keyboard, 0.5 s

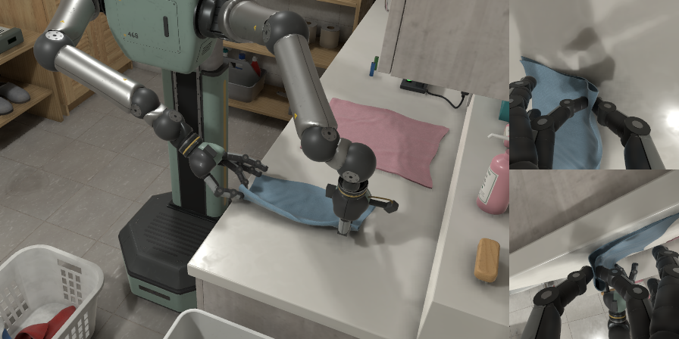R -9 826 961, 75 53 -39, 59 -27 76, 0, tips 0 -9 146, 23 78 145, 0 8 148, -23 78 145. L 235 827 850, 10 96 25, -39 27 -88, 0, tips 0 3 144, 23 -77 145, 0 -14 146, -23 -78 145. Camera 1759, 2 62 79, 100 -3 0

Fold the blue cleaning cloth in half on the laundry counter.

R> a2 f5 s6 i1 e1 L> a3 f5 s7 i1 l1
